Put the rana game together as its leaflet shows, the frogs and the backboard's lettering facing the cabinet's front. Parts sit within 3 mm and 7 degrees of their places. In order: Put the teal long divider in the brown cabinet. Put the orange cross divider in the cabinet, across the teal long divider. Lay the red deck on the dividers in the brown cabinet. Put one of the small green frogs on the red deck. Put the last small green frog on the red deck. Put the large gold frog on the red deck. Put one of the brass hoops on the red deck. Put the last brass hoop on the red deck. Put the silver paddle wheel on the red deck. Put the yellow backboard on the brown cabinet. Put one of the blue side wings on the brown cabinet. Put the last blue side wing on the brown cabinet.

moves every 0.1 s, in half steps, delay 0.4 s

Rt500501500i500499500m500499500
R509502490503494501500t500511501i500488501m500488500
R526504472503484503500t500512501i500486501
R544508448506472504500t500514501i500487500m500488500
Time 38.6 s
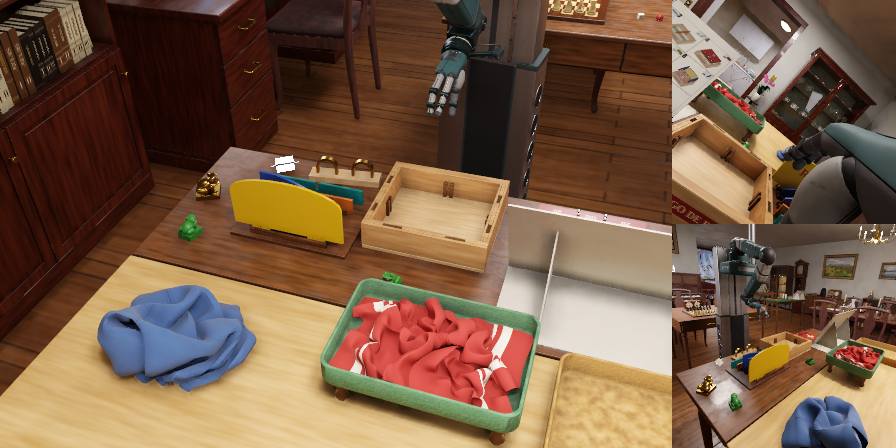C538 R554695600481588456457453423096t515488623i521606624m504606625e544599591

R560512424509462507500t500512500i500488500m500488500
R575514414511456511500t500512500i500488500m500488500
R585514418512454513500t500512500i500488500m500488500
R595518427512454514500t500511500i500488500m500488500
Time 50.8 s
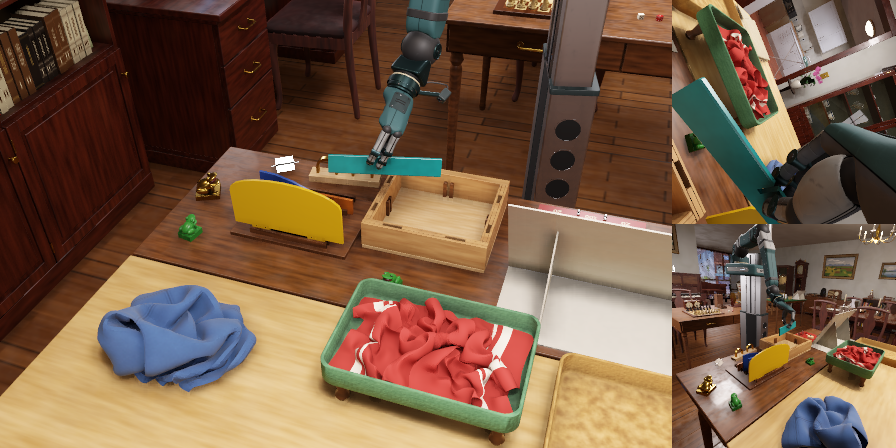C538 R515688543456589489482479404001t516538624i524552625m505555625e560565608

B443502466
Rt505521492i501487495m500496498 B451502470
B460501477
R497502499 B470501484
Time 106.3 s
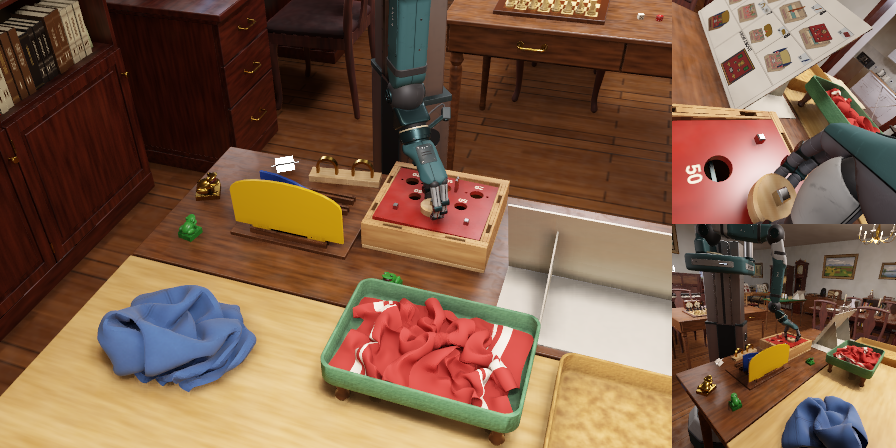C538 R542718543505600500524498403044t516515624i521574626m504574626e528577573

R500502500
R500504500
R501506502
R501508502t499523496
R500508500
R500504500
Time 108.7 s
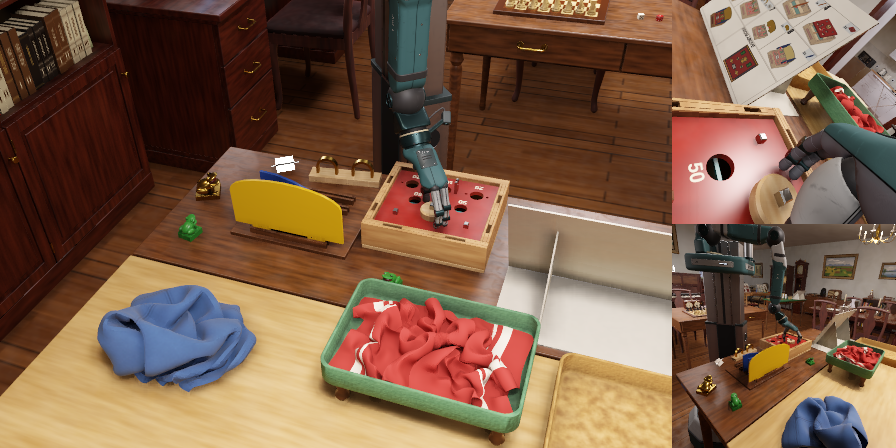C538 R542720543505600500525499403072t515503624i521590625m504590626e528580573

R500436500
R502442499
R502464499
hold
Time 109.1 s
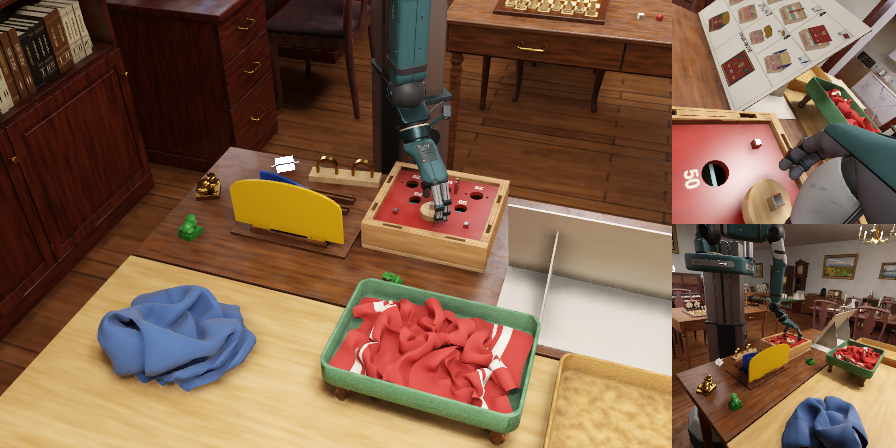C538 R542715543505600500525499403072t515503624i521590625m504590626e528576573

hold
hold
hold
hold
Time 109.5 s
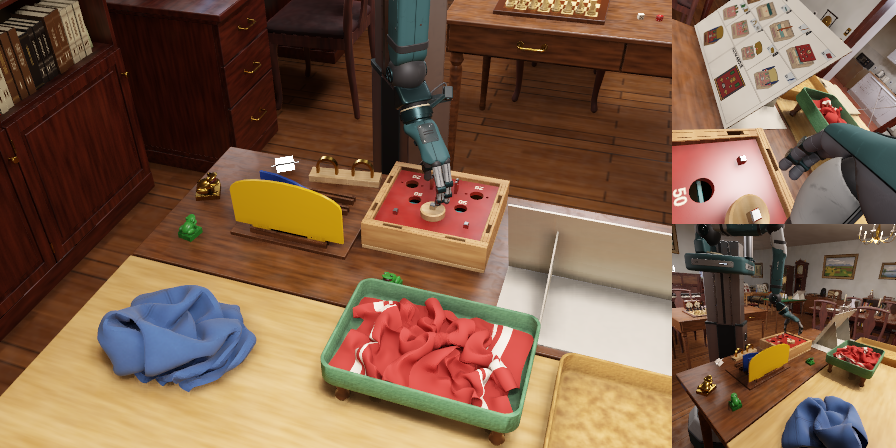C538 R543705543505600500525499403072t515503624i521590625m504590626e528565574

hold
R497500499
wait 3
R477496507500506500500t501506500i500495500m500495499
R448494515500512500500
R417492523500520500500t500505500i500495500m500495500
R393490528501526497500t500505500i500495500m500495500
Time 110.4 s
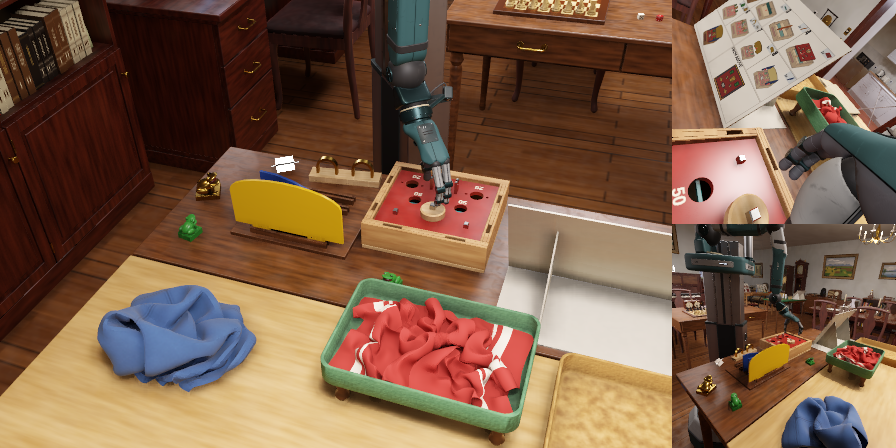C538 R542705542505600500524499403072t515503624i521590625m504590626e527565574

R380492534501532497500t500509500i500495500m500497500
R375494538501534497500t500502500i500498500m500498500
R374496536499536498500t500510499i500493499m500496499
R373494532499538498500t500498500i500501500m500499500
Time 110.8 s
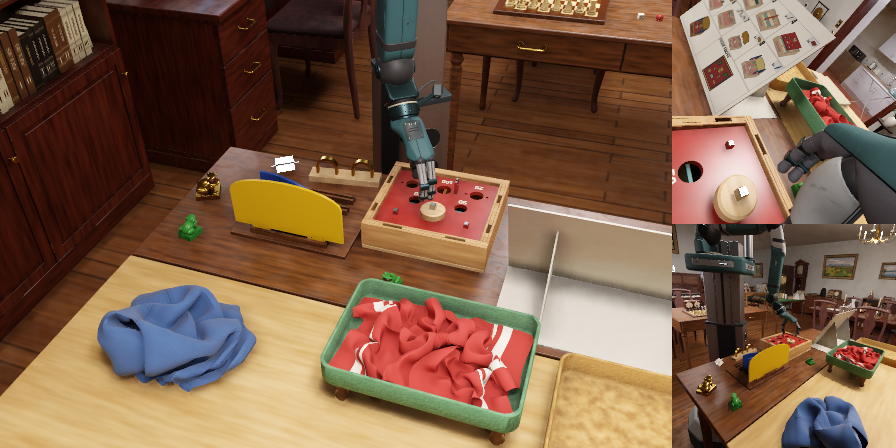C538 R533704545505600500517499401061t515509624i521585625m504585625e522564573

R371496533501540497500i500502500
R367496534502540499500
R366496533500540500500
R366496533500542500500
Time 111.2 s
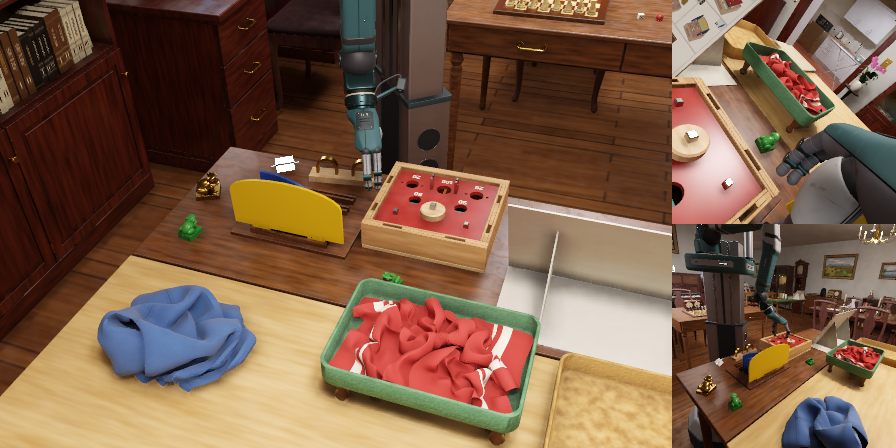C538 R509703552507600498493499400050t515515624i521579625m504581625e504563570

R366496537500542500500
R368494543500542500500
R367494545500542500500
R368492543500540500500
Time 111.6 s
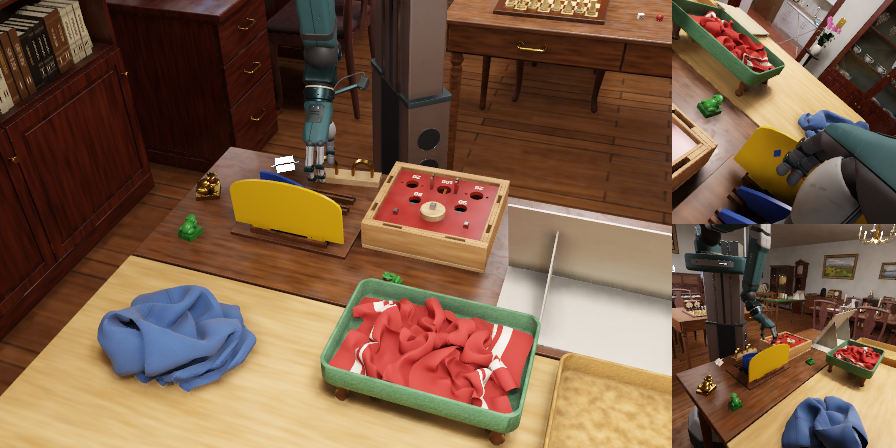C538 R483702559508600496465499406053t515513624i521581625m504581625e482563573

R368490536500538500500
R369490534497536499500
R369492538498536501500
R366494543500534500500
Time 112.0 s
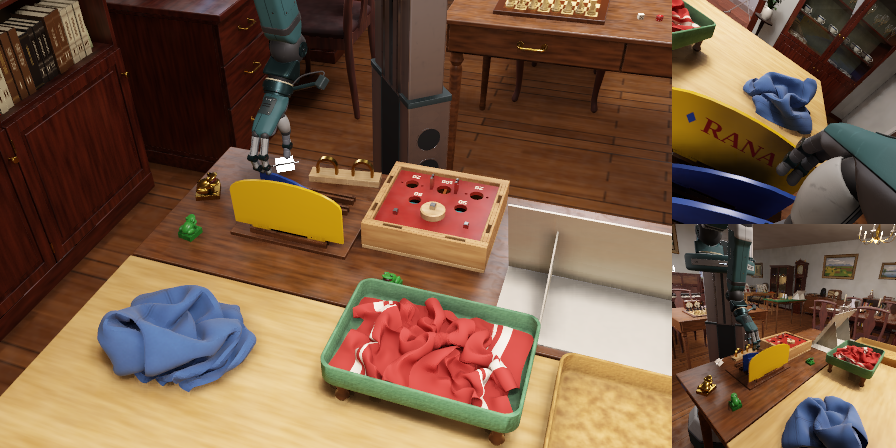C538 R458701566508599493439500421053t515513624i521581625m504581625e460562582

R367494545500532500500
R366494543500530500500
R369496544500528500500
R372500546498528501500
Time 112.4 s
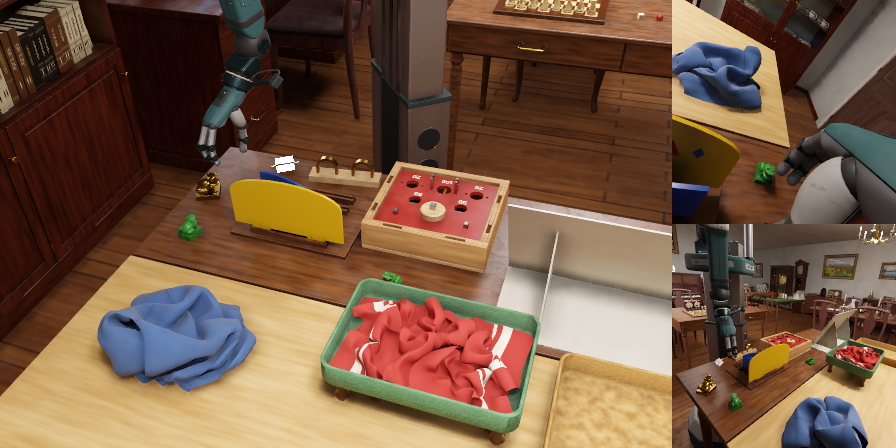C538 R432699573507599490420500440053t515513624i521581625m504581625e444559594

R375500544498526501500
R374498540498524501500
R371498537498520501500
R368500536500520500500
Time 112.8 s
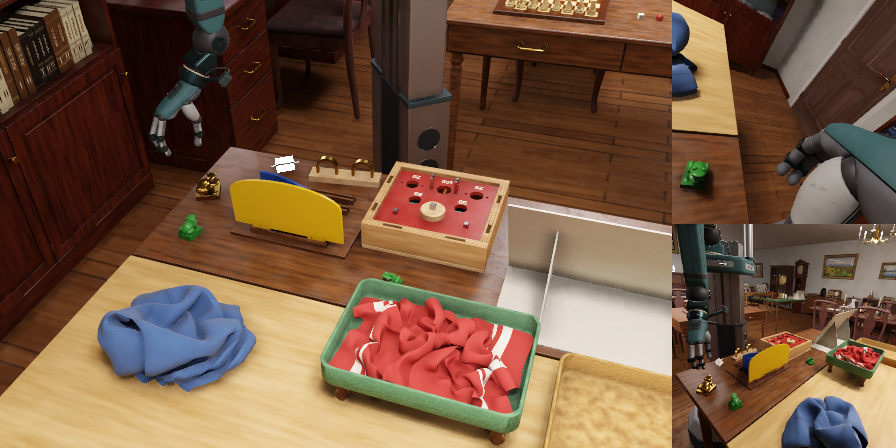C538 R405698582506599489409500458053t515513624i521581625m504581625e433558608

R374500536498518501500
R385498536498516501500
R412498529498512501500
R440498522498508501500
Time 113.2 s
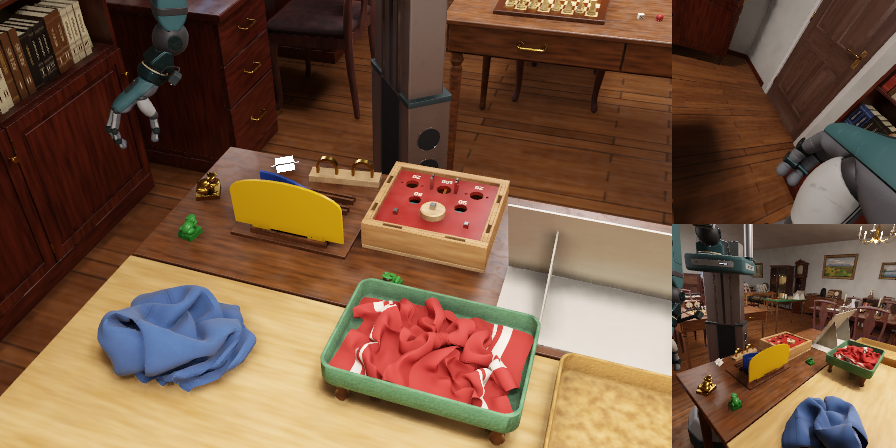C538 R379698589504599486403500474054t515513624i521581625m504581625e426562618

R470498512
R489498505
R498498501500500500500
hold
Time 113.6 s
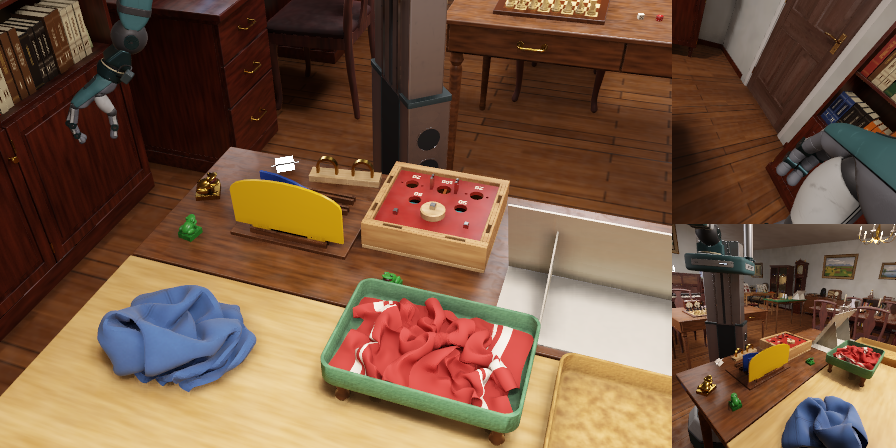C538 R356698596503599485401501486054t515513624i521581625m504581625e422569625

hold
B500500501
B499500505
B498500513
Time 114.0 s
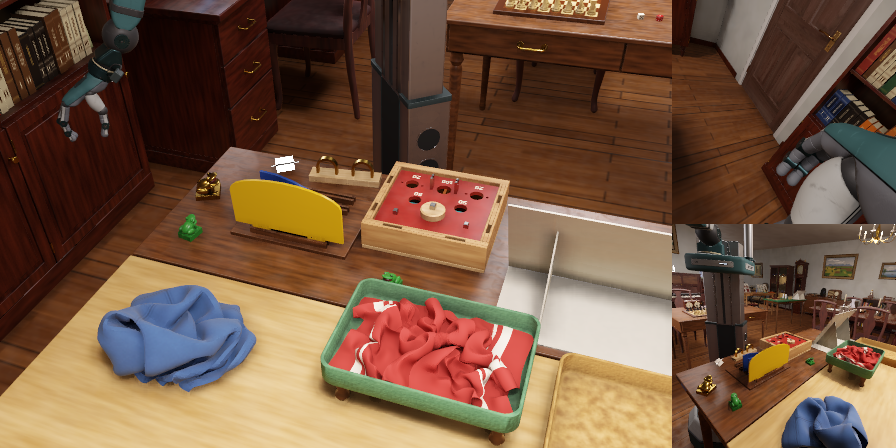C538 R352698597503599485401501488054t515513624i521581625m504581625e421570627

B496500523
R502500499 B495500532
B493500541
R502500499 B491500549
B489499557
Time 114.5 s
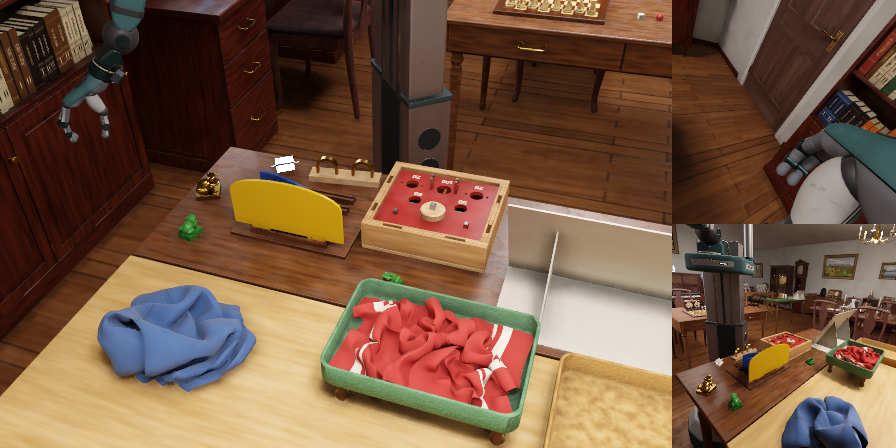C538 R354698595503599485401501486054t515513624i521581625m504581625e422570626

R502498499 B489499564
B488499571
R499500498 B487499575
B486499579
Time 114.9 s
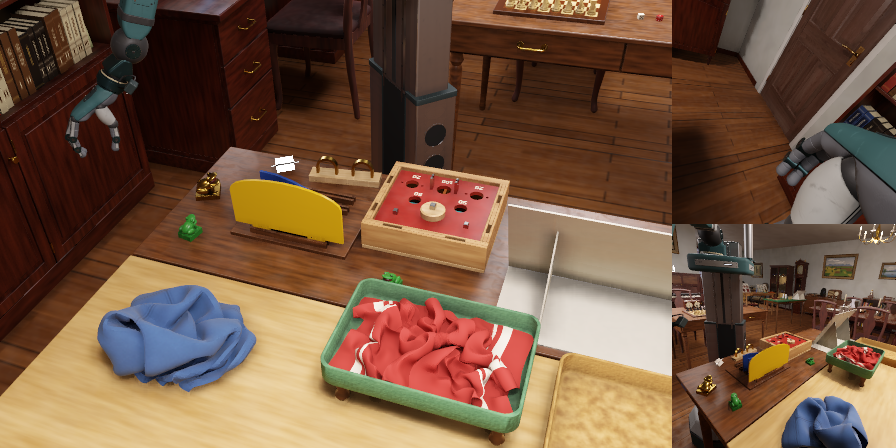C538 R364698578505599485403501475054t515513624i521581625m504581625e429570616

B485499583
B485499585
B485499586
R502500499 B485499586
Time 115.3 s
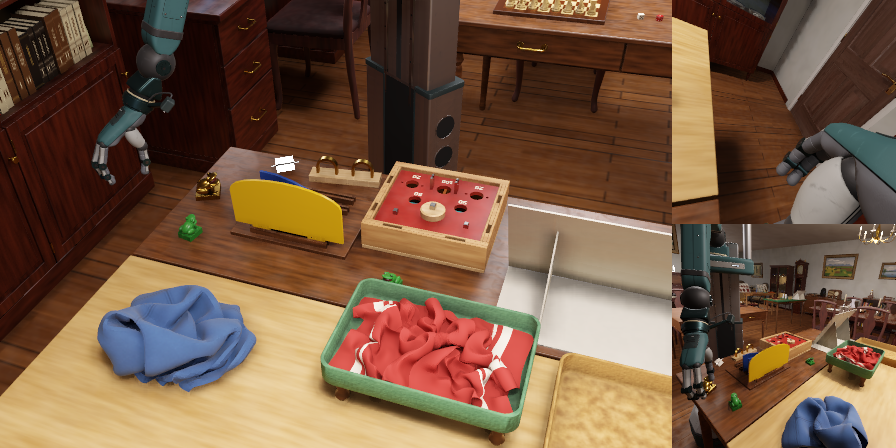C538 R388698551507599486410501457054t515513624i521581625m504581625e444570602

B484499585
B485499583
B486499579
R498500501 B487499575
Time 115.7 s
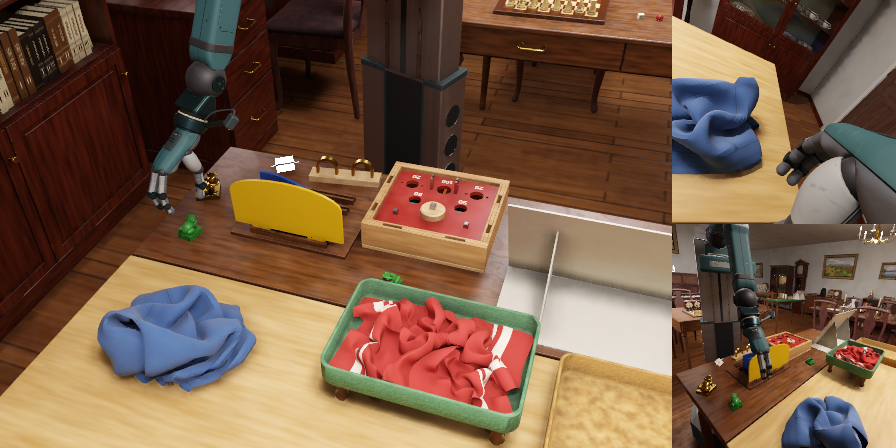C538 R423698526510599488423501436054t515513624i521581625m504581625e465570589

B488499569
B489499564
B490499557
B491499548
